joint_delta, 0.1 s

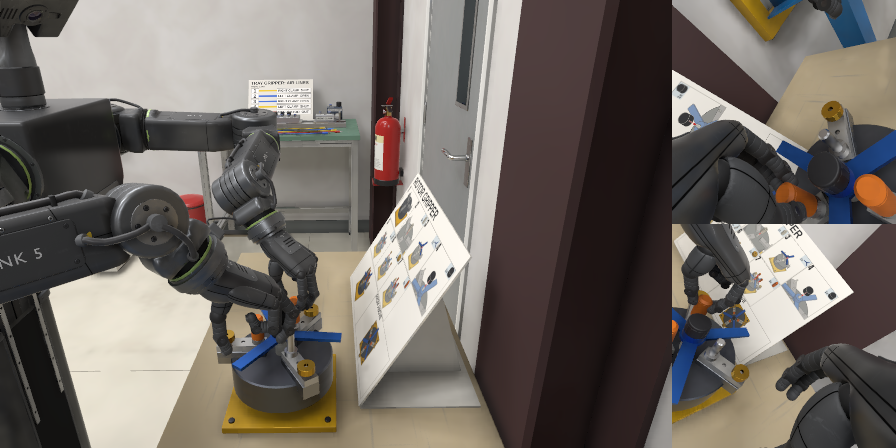R joints 115 87 -112 127 82 -56 18, 442 -302 210, 0 0 -100, 91 42 0, 51, tips 13 7 104, 20 71 105, 5 71 105, -8 34 55, -18 33 50. L joints 88 7 -96 99 53 -69 70, 475 -131 150, 0 0 -100, -86 51 0, 12, tips 12 -25 104, 17 -49 105, 4 -50 105, -9 -36 47, -18 -35 42. Torso joints 730. Base. Camera 535 -759 542, 1 93 -38, 100 -2 -1

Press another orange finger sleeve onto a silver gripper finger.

R500499500500500500501501t499500500i500500500m500501499l501500499 L489501492498486507503488t503475490i500515494m500512494r500500500l500500500 B500500500
